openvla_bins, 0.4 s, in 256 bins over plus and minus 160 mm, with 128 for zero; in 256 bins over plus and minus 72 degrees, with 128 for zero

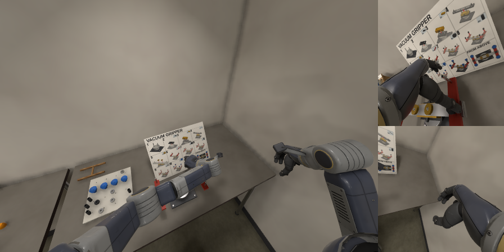R 364 162 501, 0 79 62, 33 -58 74, 44, tips 15 18 124, 24 76 125, 6 76 125, -10 40 66, -22 39 59. L 23 250 771, -10 69 72, 64 60 -49, 96, tips 31 23 118, 24 -100 126, 7 -99 126, -10 -40 66, -22 -39 60. Base. Camera 805, 0 -79 -61

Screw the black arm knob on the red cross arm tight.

128 128 128 128 128 128 117 128 128 128 128 128 128 128 128 128 128 128 128 128 128 128 144 125 132 128 128 128 251 121 117 129 128 128 128 128 128 128 128 128 128 128 128 128 128 128 128
